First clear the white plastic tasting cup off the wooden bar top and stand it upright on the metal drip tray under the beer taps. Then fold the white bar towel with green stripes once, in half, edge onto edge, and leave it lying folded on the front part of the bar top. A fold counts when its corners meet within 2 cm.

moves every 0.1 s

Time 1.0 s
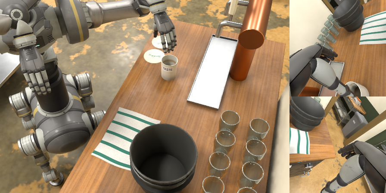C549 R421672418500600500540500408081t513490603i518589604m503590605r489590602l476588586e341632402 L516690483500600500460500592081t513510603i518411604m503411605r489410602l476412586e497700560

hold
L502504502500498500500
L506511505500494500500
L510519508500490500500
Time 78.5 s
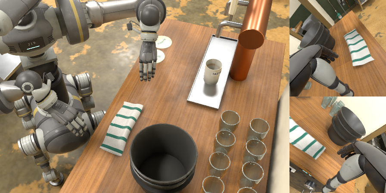C549 R440705399500600500593500464079t513494604i518585605m504585605r489585603l477582589e343677387 L500705461500600500512500599080t513507604i518414605m504415605r490414602l477418589e502695554

done
